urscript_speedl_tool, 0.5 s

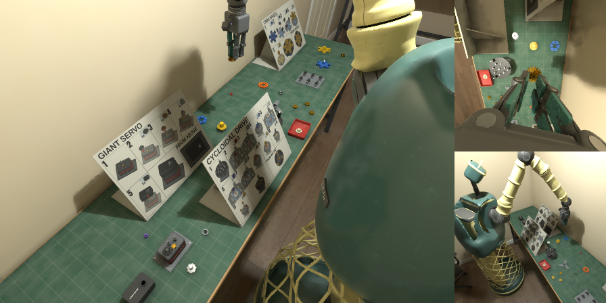R 31 517 993, 0 100 0, -64 0 77, 16. Base. Camera 880, 0 74 67, 100 1 0

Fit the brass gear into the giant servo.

speedl(in_tool([0.002, 0.001, 0.000, 0.00, 0.00, 0.00]), a=5)
rq_move(255)
set_base([-0.028, -0.001, 0.175])
